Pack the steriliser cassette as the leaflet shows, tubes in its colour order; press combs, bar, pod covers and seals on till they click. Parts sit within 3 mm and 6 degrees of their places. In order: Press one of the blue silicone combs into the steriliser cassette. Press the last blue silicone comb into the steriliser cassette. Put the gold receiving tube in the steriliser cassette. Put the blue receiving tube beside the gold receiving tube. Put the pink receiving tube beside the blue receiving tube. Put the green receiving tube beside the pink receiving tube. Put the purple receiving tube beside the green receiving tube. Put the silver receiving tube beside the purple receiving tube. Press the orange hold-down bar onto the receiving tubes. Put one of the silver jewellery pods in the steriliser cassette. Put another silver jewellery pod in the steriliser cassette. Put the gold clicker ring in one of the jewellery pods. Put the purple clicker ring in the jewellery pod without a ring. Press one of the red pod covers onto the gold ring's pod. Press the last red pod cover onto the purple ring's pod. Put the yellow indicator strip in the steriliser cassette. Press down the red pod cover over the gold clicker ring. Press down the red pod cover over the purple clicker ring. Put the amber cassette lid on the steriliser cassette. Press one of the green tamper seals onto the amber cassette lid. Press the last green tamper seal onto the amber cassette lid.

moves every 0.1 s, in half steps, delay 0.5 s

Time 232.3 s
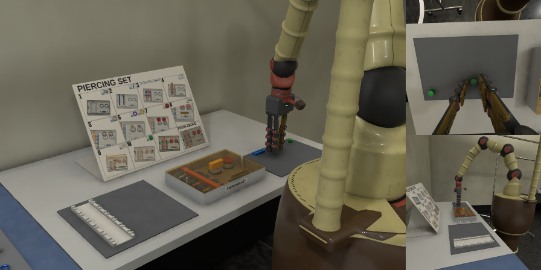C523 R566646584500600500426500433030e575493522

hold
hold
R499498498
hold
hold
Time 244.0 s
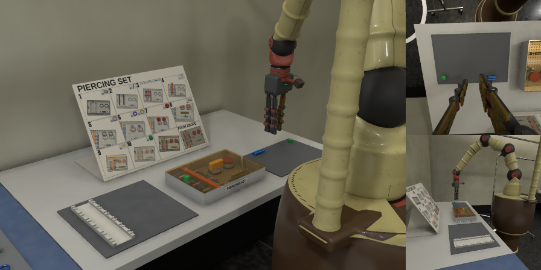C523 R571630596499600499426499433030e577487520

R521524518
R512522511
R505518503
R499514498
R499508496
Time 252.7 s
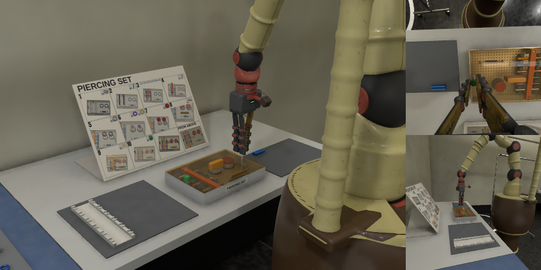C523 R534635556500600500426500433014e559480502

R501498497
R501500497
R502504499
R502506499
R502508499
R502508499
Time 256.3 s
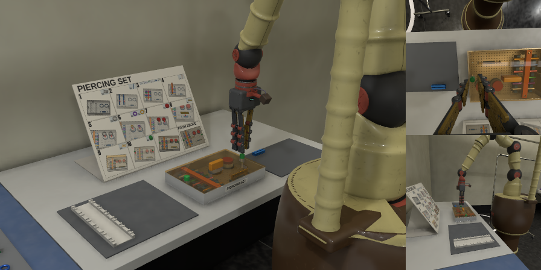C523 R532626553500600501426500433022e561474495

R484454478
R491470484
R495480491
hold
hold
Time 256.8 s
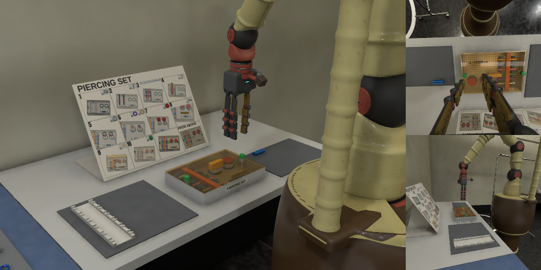C523 R527612547500600500426500433059e563467484

hold
hold
hold
hold
hold
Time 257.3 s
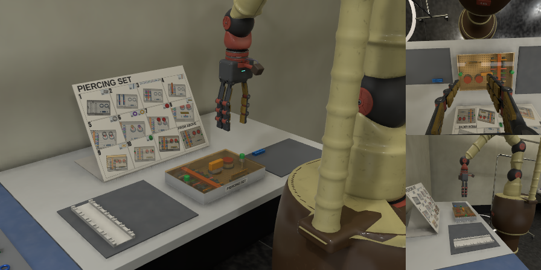C523 R525608545500600500426500433070e564465481

hold
hold
hold
hold
hold
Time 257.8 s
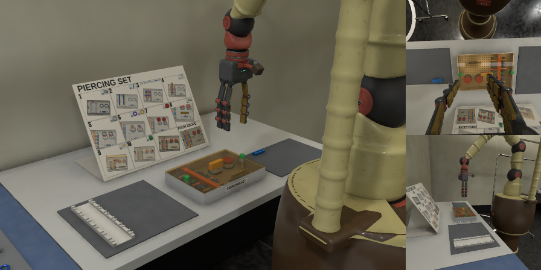C523 R525608545500600500426500433070e564465481

hold
hold
hold
hold
hold
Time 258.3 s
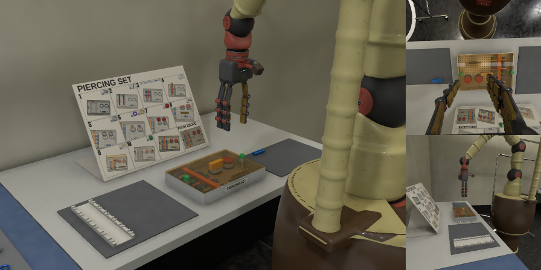C523 R525608545500600500426500433070e564465481

done
